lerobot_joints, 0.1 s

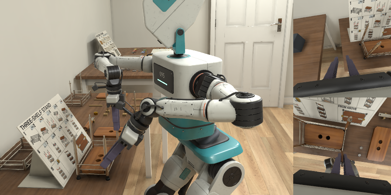R joints 94 39 -89 128 -86 91 -64, 330 -124 139, 0 0 -100, -46 -89 0, 11. L joints 115 77 -118 132 69 -49 36, 471 233 173, 57 -29 -77, -46 -89 0, 32. Torso joints 252. Base. Camera 690 1235 729, -34 -89 -31, -93 37 -4
{"right_j1.pos": 93.8, "right_j2.pos": 39.5, "right_j3.pos": -89.4, "right_j4.pos": 127.8, "right_j5.pos": -85.8, "right_j6.pos": 90.6, "right_j7.pos": -64.4, "right_grip.pos": 8, "left_j1.pos": 115.0, "left_j2.pos": 76.9, "left_j3.pos": -118.1, "left_j4.pos": 132.4, "left_j5.pos": 69.2, "left_j6.pos": -49.1, "left_j7.pos": 36.3, "left_grip.pos": 25, "t1.pos": 251.6, "forward.pos": 0.0, "left.pos": 0.0, "turn_left.pos": 0.0}

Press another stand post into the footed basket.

{"right_j1.pos": 93.7, "right_j2.pos": 39.5, "right_j3.pos": -89.4, "right_j4.pos": 127.8, "right_j5.pos": -85.8, "right_j6.pos": 90.6, "right_j7.pos": -64.4, "right_grip.pos": 23, "left_j1.pos": 115.0, "left_j2.pos": 76.9, "left_j3.pos": -118.1, "left_j4.pos": 132.4, "left_j5.pos": 69.2, "left_j6.pos": -49.1, "left_j7.pos": 36.3, "left_grip.pos": 25, "t1.pos": 251.7, "forward.pos": 0.0, "left.pos": 0.0, "turn_left.pos": 0.0}
